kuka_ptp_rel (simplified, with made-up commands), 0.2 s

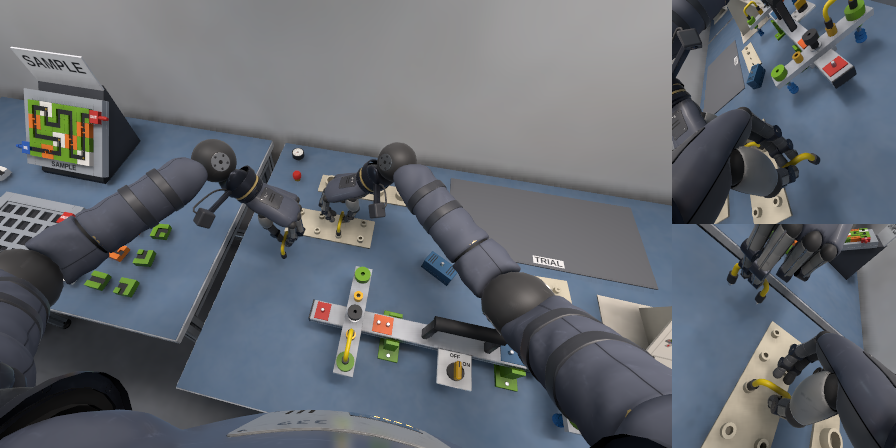R joints 40 4 -42 64 57 -69 -52, 553 43 57, 0 0 -100, 12 99 0, 20, tips 15 30 125, 24 64 125, 6 64 125, -10 40 66, -22 39 60. L joints 38 43 -52 95 87 -72 -63, 458 153 96, 0 0 -100, 12 99 0, 3, tips 16 -36 125, 24 -55 125, 7 -54 125, -10 -43 56, -22 -42 50. Torso joints 813. Base. Head 6 57. Camera 120 7 691, 54 6 -84, 10 -99 0

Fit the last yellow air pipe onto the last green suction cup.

R: PTP_REL {A1 -0.01, A2 -0.03, A3 0.00, A4 -0.12, A5 0.02, A6 0.05, A7 -0.09}
R: GRIP(19.4)
L: GRIP(0.1)
